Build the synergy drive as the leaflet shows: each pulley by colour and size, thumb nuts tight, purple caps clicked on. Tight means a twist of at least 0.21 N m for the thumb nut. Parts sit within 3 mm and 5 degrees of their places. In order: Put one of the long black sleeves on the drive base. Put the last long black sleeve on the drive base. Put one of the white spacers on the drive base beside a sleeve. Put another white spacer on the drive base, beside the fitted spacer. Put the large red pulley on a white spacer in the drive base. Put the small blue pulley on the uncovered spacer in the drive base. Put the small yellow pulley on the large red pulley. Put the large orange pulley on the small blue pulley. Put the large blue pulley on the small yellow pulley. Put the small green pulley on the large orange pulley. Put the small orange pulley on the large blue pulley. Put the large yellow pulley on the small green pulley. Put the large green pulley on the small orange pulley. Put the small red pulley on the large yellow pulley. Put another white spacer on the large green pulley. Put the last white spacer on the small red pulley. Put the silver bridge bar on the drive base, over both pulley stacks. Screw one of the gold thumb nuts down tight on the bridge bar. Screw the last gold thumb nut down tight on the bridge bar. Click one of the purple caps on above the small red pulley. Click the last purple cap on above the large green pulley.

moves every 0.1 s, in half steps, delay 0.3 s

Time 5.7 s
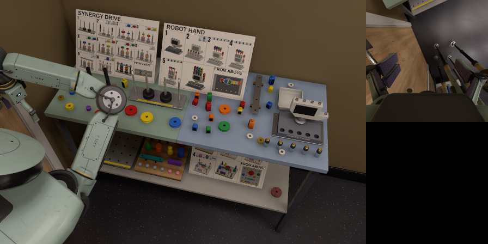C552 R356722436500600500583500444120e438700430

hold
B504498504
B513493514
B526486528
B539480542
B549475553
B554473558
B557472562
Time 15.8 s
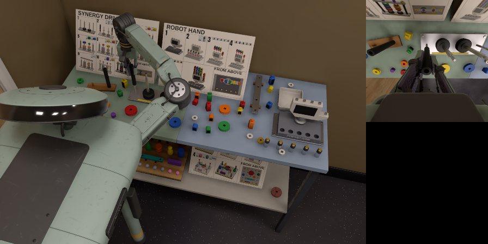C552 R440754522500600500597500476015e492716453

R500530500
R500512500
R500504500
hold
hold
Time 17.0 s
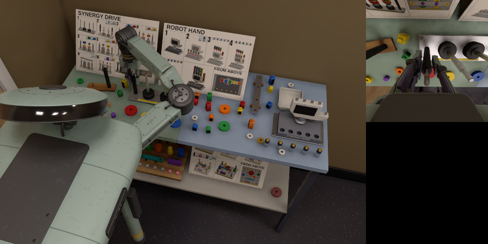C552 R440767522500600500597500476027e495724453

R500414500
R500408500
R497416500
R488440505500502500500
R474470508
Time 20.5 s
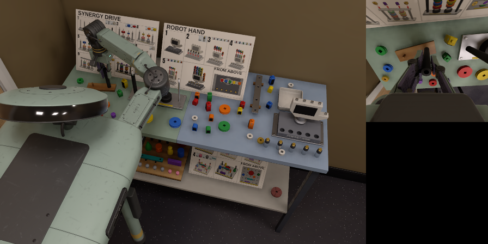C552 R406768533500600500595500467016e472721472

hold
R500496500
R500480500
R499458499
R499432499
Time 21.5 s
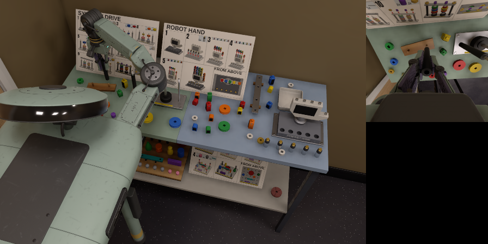C552 R407752532500600500594500467015e470714471

R582436477
R594456474
R598468472
R600472472e551488449
R603476472
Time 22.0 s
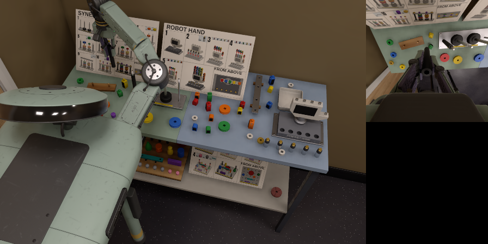C552 R421730528500600501595500467015e472704465

R606476472
R606482472
R607488470e543500447
R605496470e540498444
R605500470e537498444
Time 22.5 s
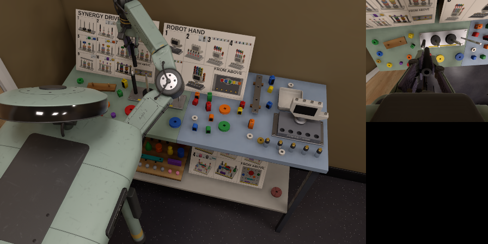C552 R447723521500600501595500467015e486703452

R606508472e537506447
R603516472e534512453
R599522474
R585522477
R566520484
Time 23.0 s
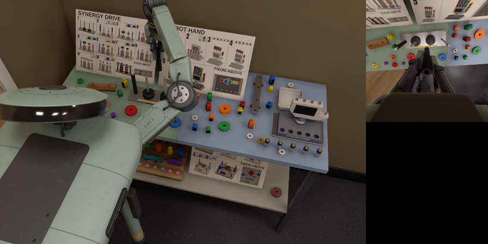C552 R475723513500600500595500467015e497703437

R543514488
R519506493
R507502498
hold
hold
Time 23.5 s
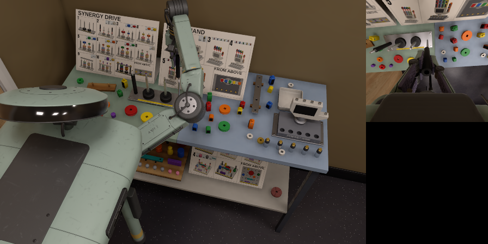C552 R492728509500600500594500467015e503707429

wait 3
R499510501
R497520503
R499526501
R497528500
R500542500e506500484
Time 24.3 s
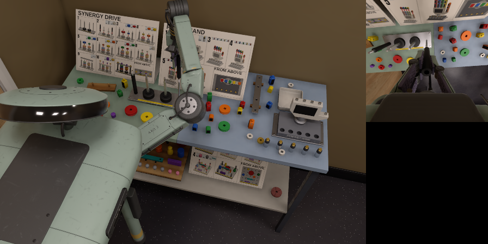C552 R493729509500600500595500467015e503708428

R500560500e509502478
R501574499e515518481
R500582500
R500588500499500501500
R500584500
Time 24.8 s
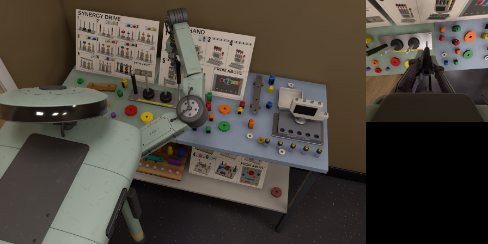C552 R492739509500600500594500467015e505710426

R500574500
R500562500
R500546500
R500532500
hold
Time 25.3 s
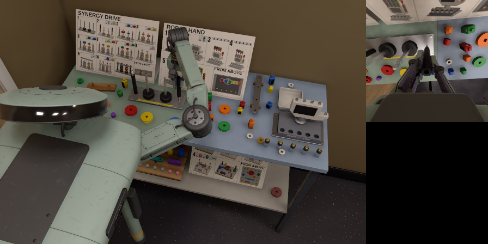C552 R492760509500600499595500467015e510720423

R500504500
hold
hold
R500498500500500500523
hold
R500496500
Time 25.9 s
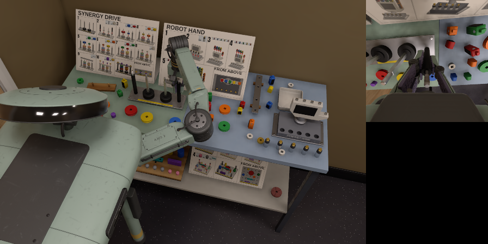C552 R492768509500600499595500467015e511724422

R500494500
R500476500
R500454500
R500424500
R501404499
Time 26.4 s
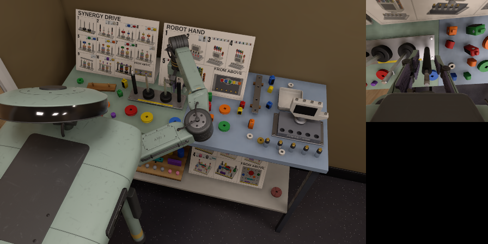C552 R492767509500600499595500467038e511723422

R504396496
R508408488
R518442471
R533484452
R549524434
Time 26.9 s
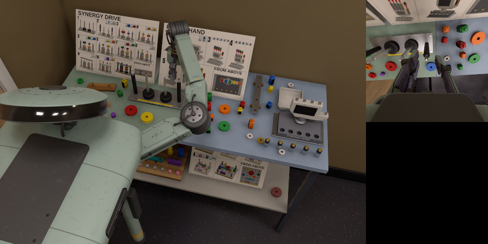C552 R493748509500600500594500467038e507714424

R554550425500500500500
R555566423e522522404
R549574431e512510409
R538586446e510520429
R525590466
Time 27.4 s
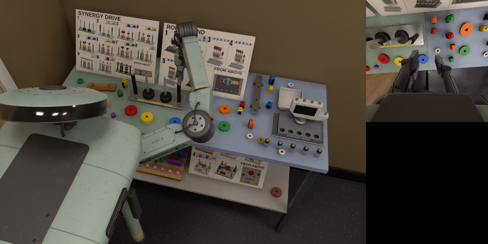C552 R502745495500600500595500467038e511715411

R512574484
R503550494
R500524500
hold
R500500500
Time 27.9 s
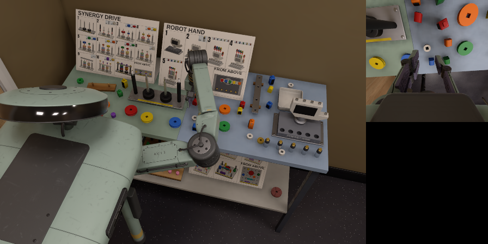C552 R510766484500600500595500467038e514722395

hold
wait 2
R500516500
R500534500
R500554500
R500562500
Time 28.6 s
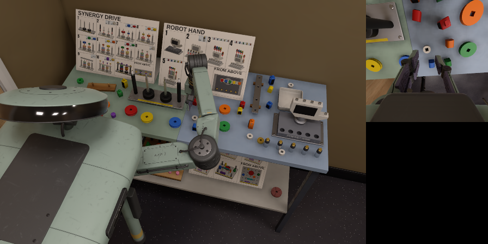C552 R510769484500600500595500467038e514723395

R500558500
R500544500
R500530500
R500524500
R500522500
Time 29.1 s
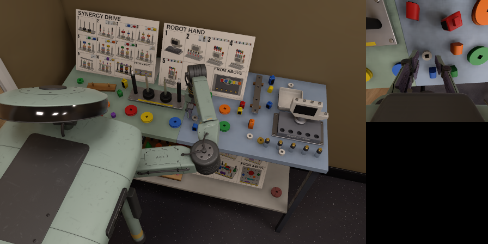C552 R510783484500600500595500467038e516729394

R500520500
hold
hold
R500500500500500500500
R500492500
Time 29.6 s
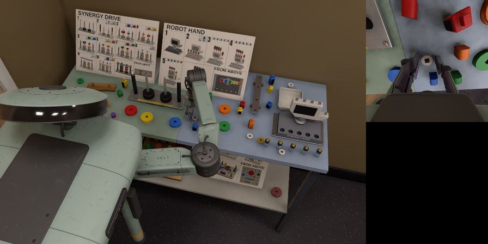C552 R510788484500600500595500467038e516732394

R500490500
hold
hold
hold
R500498500500500500462
hold
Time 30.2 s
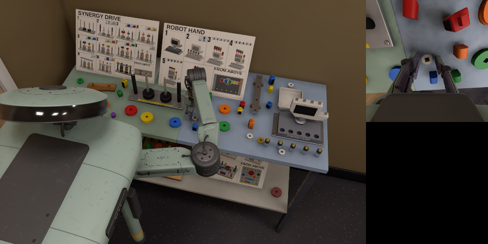C552 R510786484500600500595500467038e516732394

R500500500
hold
hold
hold
hold
hold
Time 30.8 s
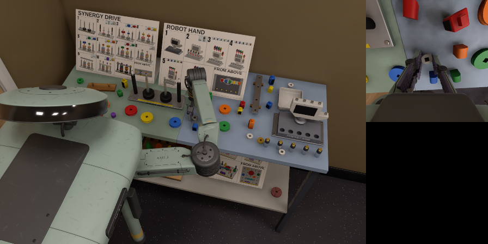C552 R510786484500600500595500467025e516732394

R500490500
R499472501
R492446506
R481422512500502500500
R470406519500504500500
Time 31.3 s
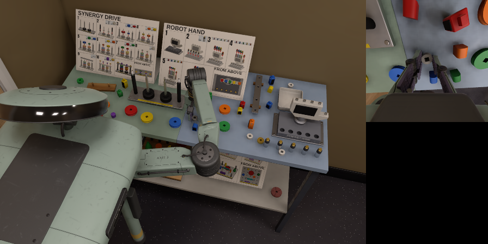C552 R510786484500600500595500467024e516731394

R459404525500506500500
R448408531500506500500
R440414537500506500500
R433424542500508500500
R425436548500508500500
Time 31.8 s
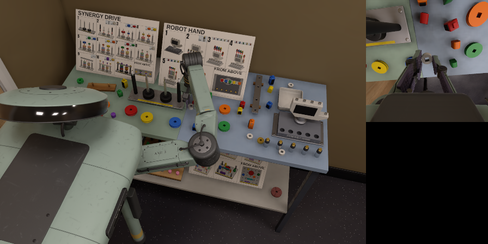C552 R505766487500600501594500465024e514721398

R416448554500508500500
R412464556500506500500
R411480557500506500500
R407492559501506501500e466476574
R411500557501506501500
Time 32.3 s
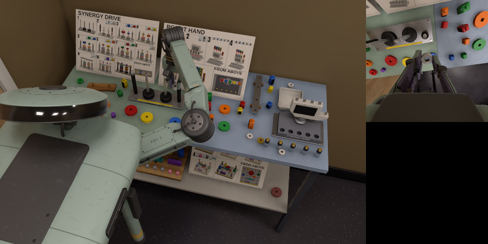C552 R486748499501600500591500459024e508709414

R415504553501506501500
R430506545501504501500
R451506531501504501500
R473504518
R488502508
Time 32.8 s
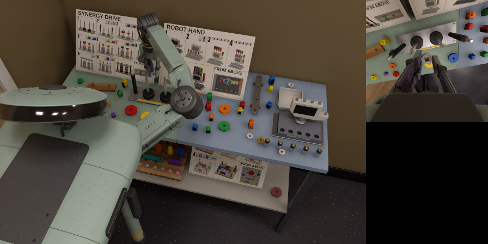C552 R463745513500600500589500454024e499704433

R499500501500500500500
hold
hold
hold
hold
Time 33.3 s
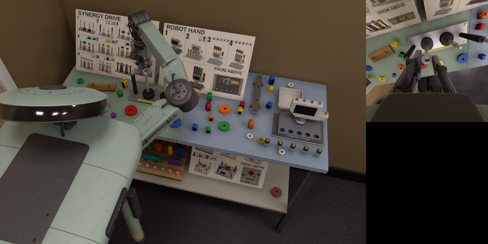C552 R456746518500600500588500452024e496704439

hold
R499510501
R499522501
R500530503
R501532501
R500536500
R500546500
R500562500
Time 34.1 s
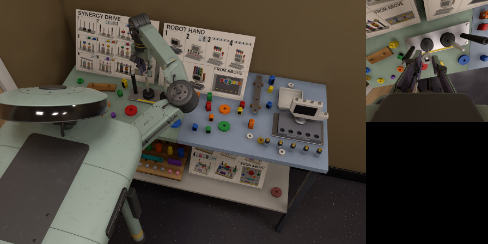C552 R456750518500600500588500452024e497705439

R500576500
R500582500e513530501
R500574500
R500558500
R501536501
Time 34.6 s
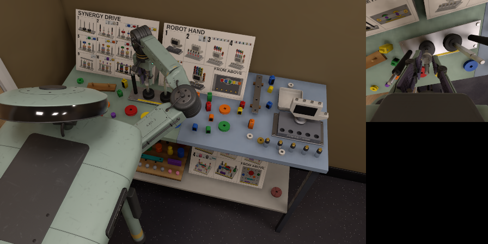C552 R456765518500600500588500452024e500712440

R500516500
hold
hold
R500500500500500500511
hold
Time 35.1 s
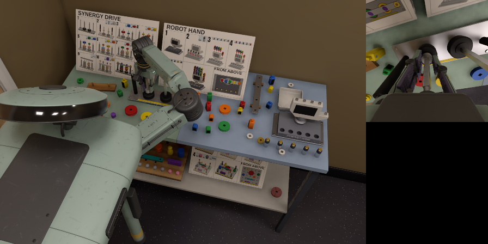C552 R456776518500600500588500452024e501717440

R500498500
R500494500
R500476500
R500454500
R500424500
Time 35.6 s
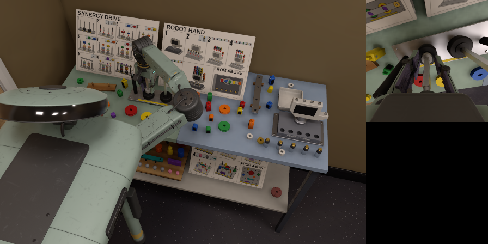C552 R456776518500600500588500452035e501717440

R500404500
R506392497500502500500
R517398491500506500500
R540418479499512499500
R565446467499520499500
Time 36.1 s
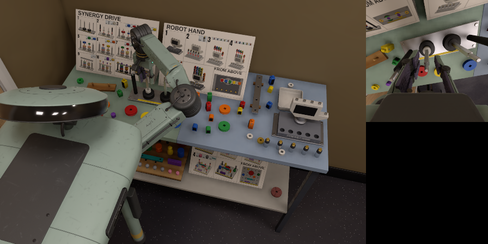C552 R456759518500600501588500452035e499710439

R587476454499528501500e523486432
R598494448499532501500
R603500445500534500500
R603500445499534499500
R603502445499532499500
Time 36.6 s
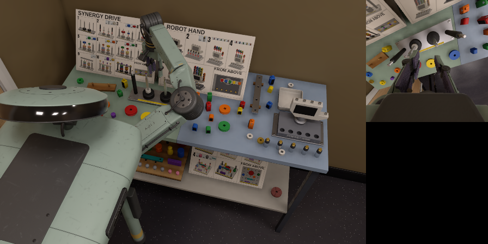C552 R470744510500600501579501439035e500703429

R602506446500532500500
R606510445500534500500
R605512446499534499500e508504440
R601516448499532499500e506504446
R601520448499534499500e506508449
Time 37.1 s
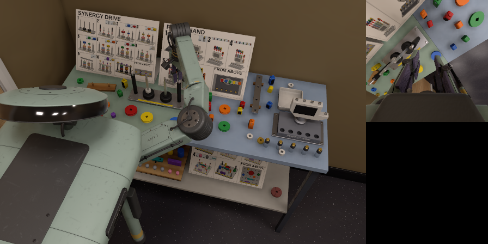C552 R497744496500600501557501418035e507704410

R602526446500534500500
R598530448500534500500
R599536447500534500500
R596536450499532499500
R599542449499534499500
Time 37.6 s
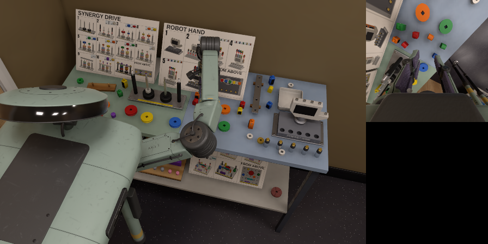C552 R524750482500600501530501405035e509707396

R595542451500534497500
R595542451501534499500
R594540450500532500500
R590540454500530500500
R579536460500526497500
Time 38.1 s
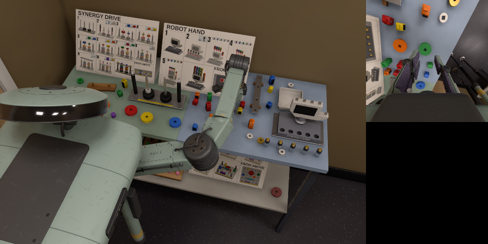C552 R549760469500600500500500400035e511713389

R558526471500520497500
R539516481499514499500
R518508492
hold
hold
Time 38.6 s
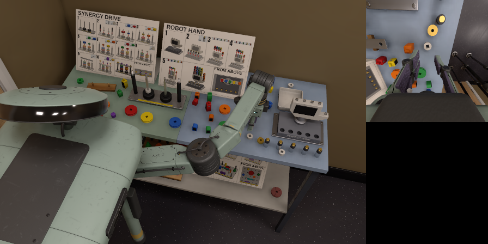C552 R568769459499600500477500403035e513719388

hold
hold
R500518500501500499500
R500542500
R501564501
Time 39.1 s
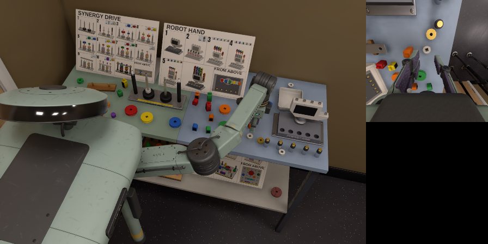C552 R570769458500600500476500403035e513720389

R500572503
R499562501
R500544500
R500518500
R500506500
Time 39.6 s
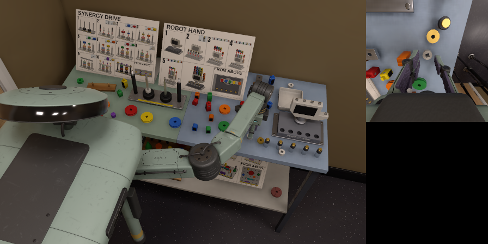C552 R570782458500600500476500403035e514725387

hold
hold
R500500500500500500465
hold
hold
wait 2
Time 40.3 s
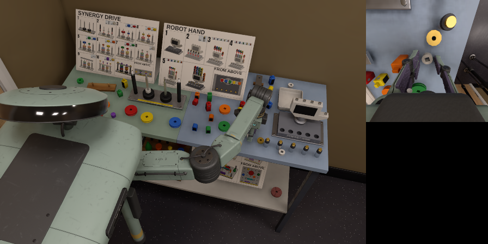C552 R570786458500600500476500403035e515728386

hold
hold
hold
R500490500
R500472500
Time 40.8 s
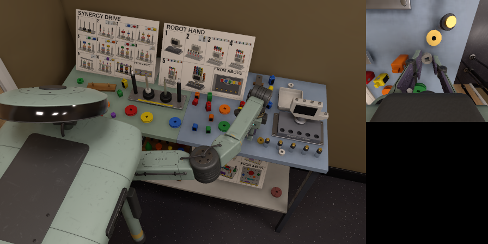C552 R570786458500600500476500403024e515728386

R494446503500496500500
R485422508500492500500
R471410517500486500500
R455408526500478500500
R439418534500472500500
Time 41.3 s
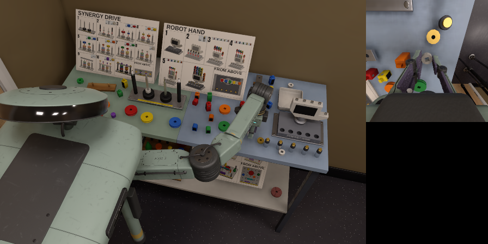C552 R569781458500600500477500403024e514725386

R428426541499468501500
R423432544499466501500
R419440548499464501500e487462521
R418450550500464500500
R412456553500464500500
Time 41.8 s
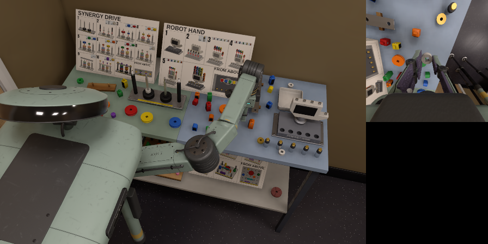C552 R557759465501600501497501400024e511714388

R409462553499464501500
R409470553499464501500
R406480553500464500500
R405488555500464500500
R404494556501464501500
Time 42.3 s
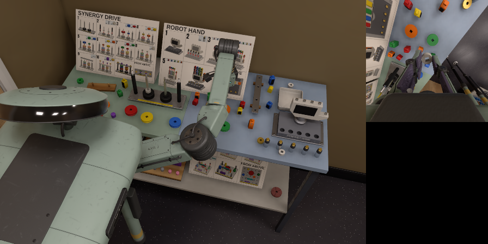C552 R535745479501600500529500404024e509706395

R407498556500466503500
R402500558499466501500
R407500556500466500500e489492557
R402500558500466500500e485492559
R404500556501466501500e484496563
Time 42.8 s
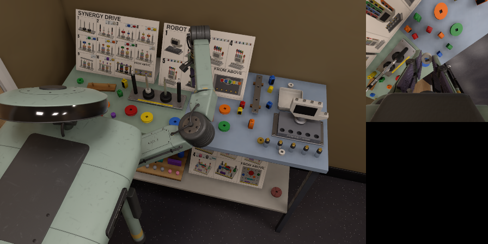C552 R510742493501600500558500418024e508705405

R409504553501468501500
R419506548501470501500
R437512537500478500500
R464520522500488500500
R482520511500494500500
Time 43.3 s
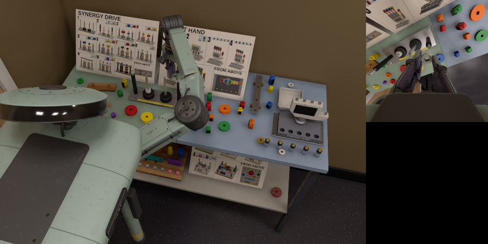C552 R486742507501600500579500439024e504703421

hold
hold
R501500499501500501500
hold
hold
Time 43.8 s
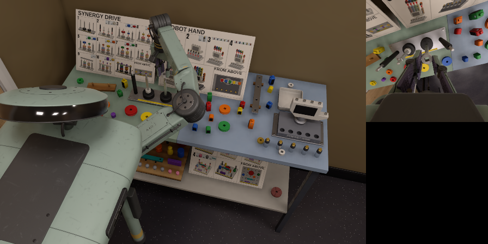C552 R476746513501600500586499449024e502705429

hold
hold
R500510500
R501520501
R501530501
R500532500
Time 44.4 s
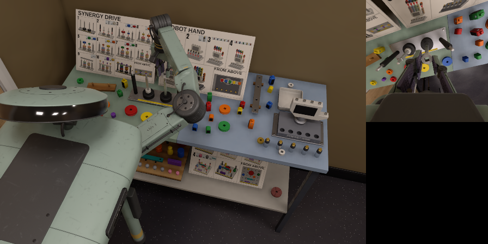C552 R477746513500600501586500449024e502705428

R499538499
R500544500
R500562500
R501576501
R500578500
